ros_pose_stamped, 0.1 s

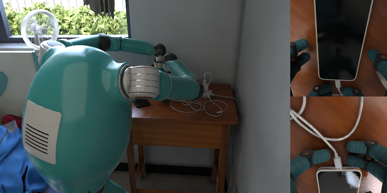R 543 -47 748, -1 1 -100, -91 40 2, 21, tips 0 -20 130, 12 19 131, -12 18 130. L 586 43 769, 0 0 -100, 89 -45 0, 90, tips 0 54 145, 12 -54 147, -12 -53 147. Base. Camera -654 -791 1585, 69 53 -50, 58 -81 -5
right_pose: {position: {x: 0.5430, y: -0.0468, z: 0.7475}, orientation: {x: 0.546, y: -0.838, z: -0.008, w: 0.003}}
right_gripper: {position: 0.0215}
right_thumb: {thumb_x: 0.0000, thumb_y: -0.0201, thumb_z: 0.1300}
right_index: {index_x: 0.0115, index_y: 0.0186, index_z: 0.1305}
right_middle: {middle_x: -0.0115, middle_y: 0.0183, middle_z: 0.1303}
left_pose: {position: {x: 0.5864, y: 0.0429, z: 0.7686}, orientation: {x: -0.851, y: -0.525, z: 0.001, w: 0.000}}
left_gripper: {position: 0.0901}
left_thumb: {thumb_x: 0.0000, thumb_y: 0.0539, thumb_z: 0.1450}
left_index: {index_x: 0.0115, index_y: -0.0536, index_z: 0.1466}
left_middle: {middle_x: -0.0115, middle_y: -0.0530, middle_z: 0.1466}
base: {forward: 0.0000, left: 0.0000, turn_left: 0.000}

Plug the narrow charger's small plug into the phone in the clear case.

right_pose: {position: {x: 0.5445, y: -0.0432, z: 0.7465}, orientation: {x: 0.540, y: -0.842, z: -0.008, w: 0.003}}
right_thumb: {thumb_x: 0.0000, thumb_y: -0.0200, thumb_z: 0.1300}
right_index: {index_x: 0.0115, index_y: 0.0185, index_z: 0.1303}
right_middle: {middle_x: -0.0115, middle_y: 0.0182, middle_z: 0.1304}
left_pose: {position: {x: 0.5875, y: 0.0459, z: 0.7631}, orientation: {x: -0.854, y: -0.519, z: 0.001, w: 0.000}}
left_gripper: {position: 0.0881}
left_thumb: {thumb_x: 0.0000, thumb_y: 0.0518, thumb_z: 0.1450}
left_index: {index_x: 0.0115, index_y: -0.0515, index_z: 0.1467}
left_middle: {middle_x: -0.0115, middle_y: -0.0509, middle_z: 0.1466}
base: {forward: 0.0001, left: 0.0000, turn_left: 0.000}
